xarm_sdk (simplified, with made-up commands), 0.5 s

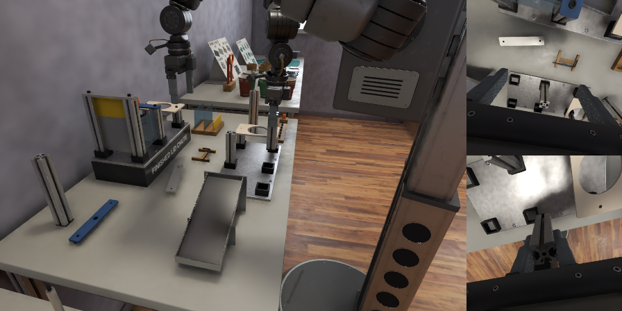R 340 12 980, 0 0 -100, 28 -96 0, 30. L 585 165 1068, 0 0 -100, 30 -95 0, 110. Base. Camera 13 800 1301, 46 -75 -47, -85 -52 1
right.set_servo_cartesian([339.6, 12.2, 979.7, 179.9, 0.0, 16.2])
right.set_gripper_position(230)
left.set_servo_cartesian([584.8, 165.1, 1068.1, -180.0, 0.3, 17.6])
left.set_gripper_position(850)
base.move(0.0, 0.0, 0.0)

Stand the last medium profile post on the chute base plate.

right.set_servo_cartesian([329.7, 47.7, 943.4, 180.1, 0.1, 17.7])
right.set_gripper_position(5)
left.set_servo_cartesian([585.0, 165.2, 1066.9, -179.9, 0.2, 17.7])
